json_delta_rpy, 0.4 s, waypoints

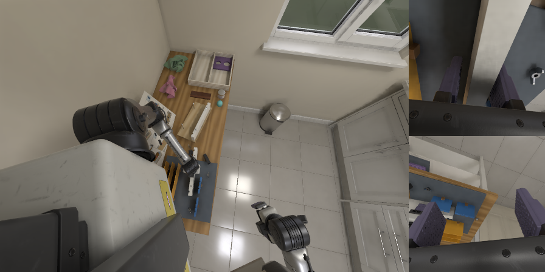R 357 -130 1190, 0 0 -100, 0 -100 0, 94. L 146 180 906, -1 0 -100, 91 -43 -1, 38. Base. Head 70 69. Camera 179 52 1807, 12 34 -93, 94 -34 0

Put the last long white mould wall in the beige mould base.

{"left": {"position": {"x": 0.0, "y": -0.2, "z": 1.0}, "rotation": {"roll": -0.1, "pitch": 0.0, "yaw": 0.0}, "grip": 0.00}, "base": {"forward": 0.0, "left": -0.1, "turn_left": 0.0}}
